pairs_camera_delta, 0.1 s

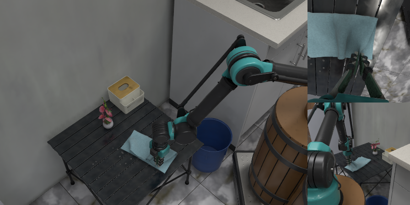R 23 284 1649, -2 64 77, 73 54 -42, 5. Camera 1897, 0 -65 -76

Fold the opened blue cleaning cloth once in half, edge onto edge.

position x=+7 y=+6 z=-5 rotation rx=+0.0 ry=-3.2 rz=-3.8 grip=+2
